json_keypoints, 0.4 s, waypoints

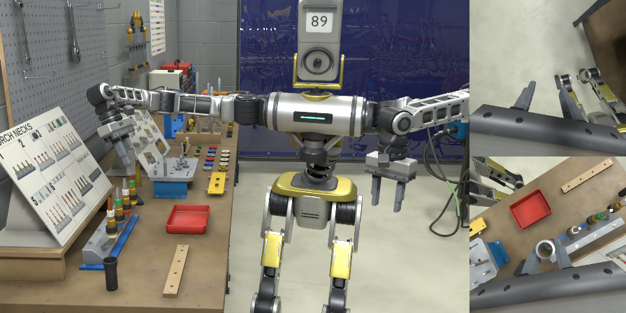R 324 -510 210, 2 42 -91, 100 -5 0, 26. L 375 223 183, 0 0 -100, -46 -89 0, 47. Base. Camera 1493 156 618, -92 -27 -29, -28 96 1
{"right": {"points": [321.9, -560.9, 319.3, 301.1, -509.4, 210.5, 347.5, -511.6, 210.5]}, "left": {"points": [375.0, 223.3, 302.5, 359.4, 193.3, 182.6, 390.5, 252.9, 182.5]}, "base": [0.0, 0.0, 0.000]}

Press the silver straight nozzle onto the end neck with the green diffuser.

{"right": {"points": [321.0, -561.2, 297.5, 313.8, -510.2, 188.6, 333.8, -511.1, 188.7]}, "left": {"points": [374.8, 223.6, 302.5, 359.2, 193.6, 182.6, 390.3, 253.2, 182.5]}}
